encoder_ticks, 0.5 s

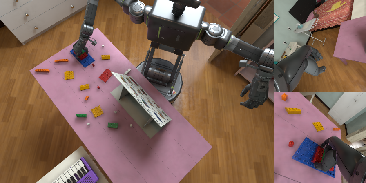R joints 84 118 -115 117 39 -29 61, 250 -572 26, 0 1 -100, 87 -50 -1, 38, tips 13 10 124, 15 82 125, 6 45 63, -10 43 56, -22 41 51. L joints 94 79 -39 112 81 -108 39, 389 429 408, 0 -1 -100, -97 -25 0, 26, tips 15 -26 124, 21 -67 126, 4 -67 125, -12 -68 122, -28 -70 109. Torso joints 219. Base. Camera 835 32 1223, -35 -10 -93, -33 94 3
3007,3390,740,3375,2494,1721,2743,38,13,10,124,15,82,125,6,45,63,-10,43,56,-22,41,51,3120,2952,1601,3321,2970,815,2490,26,15,-26,124,21,-67,126,4,-67,125,-12,-68,122,-28,-70,109,219,0,0,2048

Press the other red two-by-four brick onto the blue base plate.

3017,3399,730,3383,2475,1719,2754,24,14,19,124,16,73,125,6,45,63,-11,42,56,-21,41,51,3121,2954,1602,3322,2971,815,2490,26,15,-26,124,21,-67,126,4,-67,125,-12,-69,122,-28,-70,109,220,0,0,2048
